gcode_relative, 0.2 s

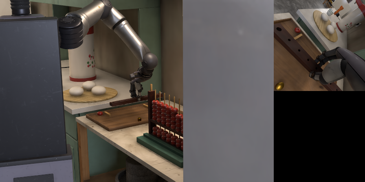R 303 -454 94, 0 -1 -100, 96 30 0, 18, tips 12 23 104, 21 54 105, 5 54 105, -9 37 46. Base. Camera -1583 -54 628, 95 -20 -25, -21 -98 -3

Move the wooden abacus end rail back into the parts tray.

G91 G1 X3.0 Y0.5 Z-20.9 A0.0 B0.0 C0.0 S3.4
